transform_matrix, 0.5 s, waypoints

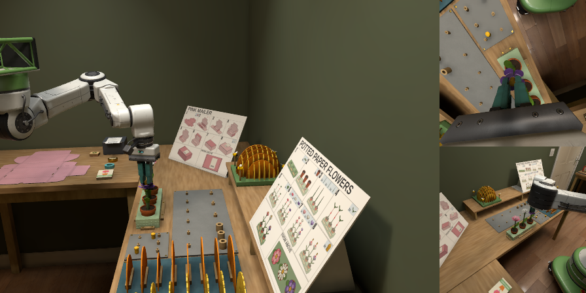R 534 -347 946, 0 0 -100, -12 99 0, 13. Base. Camera -579 -1016 1445, 90 32 -29, 33 -94 -1
matrix: -0.993 -0.120 0.004 0.534 -0.120 0.993 -0.003 -0.347 -0.003 -0.004 -1.000 0.946; gripper: 0.013
base: 0.000 0.000 0.000

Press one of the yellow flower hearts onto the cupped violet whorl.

matrix: -0.991 -0.132 0.002 0.534 -0.132 0.991 -0.004 -0.345 -0.002 -0.004 -1.000 0.952; gripper: 0.006
